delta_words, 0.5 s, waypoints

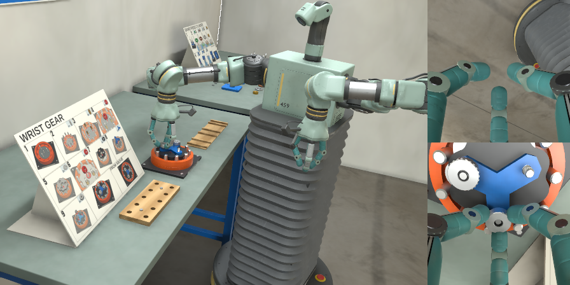R -108 598 1358, 0 100 -1, -33 -1 -94, 20, tips 0 -19 147, 16 9 146, -15 9 146. L 332 536 1159, 0 100 0, -76 0 66, 21, tips 0 18 146, 16 -9 147, -16 -9 147. Base. Camera 676, 4 39 92, 99 -11 0

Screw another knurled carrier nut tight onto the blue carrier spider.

R left 1 away 1 ccw 56 open 8t500496500i503502500m496502500 L right 0 tipaway 0 close 1t500500500i500500500m499500500 B500500500
